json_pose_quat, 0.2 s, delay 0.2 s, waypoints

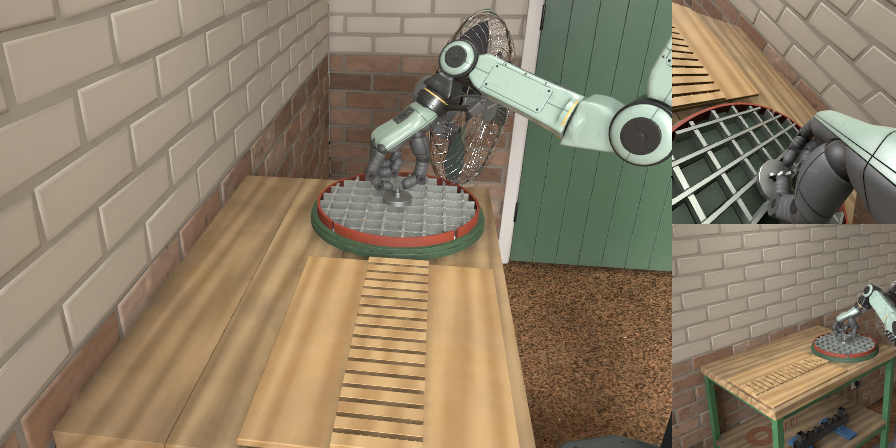R 487 -317 51, 0 0 -100, 100 7 0, 7, tips 22 37 129, 24 75 130, 8 52 90, -13 48 80. Base. Camera 776 733 514, -14 -88 -44, -99 16 -1
{"arm": {"position": [0.487, -0.317, 0.051], "rotation": [0.002, -0.682, -0.731, -0.001], "gripper": 0.007, "thumb": [0.022, 0.037, 0.129], "index": [0.024, 0.075, 0.130], "middle": [0.008, 0.052, 0.090], "ring": [-0.013, 0.048, 0.080]}, "base": [0.000, 0.000, 0.000]}

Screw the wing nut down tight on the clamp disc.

{"arm": {"position": [0.488, -0.318, 0.046], "rotation": [0.001, -0.682, -0.731, -0.001], "gripper": 0.008, "index": [0.024, 0.075, 0.131], "ring": [-0.014, 0.048, 0.080]}, "base": [0.000, 0.000, 0.001]}
